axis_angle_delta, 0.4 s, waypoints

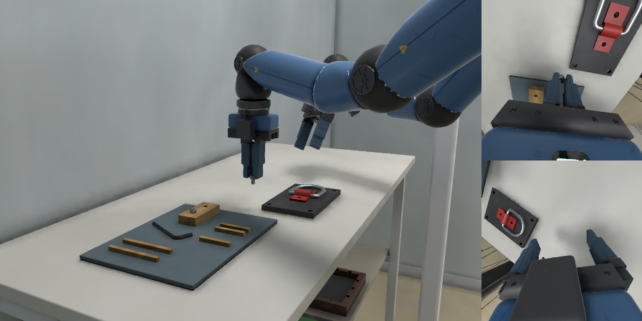R 585 -392 934, 21 42 -89, 63 -75 -20, 94. L 611 -89 924, 0 0 -100, -100 6 0, 12. Camera 240 760 1159, 42 -88 -22, -91 -43 0

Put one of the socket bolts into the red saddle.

right position: 0.0 0.0 0.0
left position: -6.4 -8.3 -0.1; rotation: -0.01 0.00 1.00 25.2; gripper: 0.0
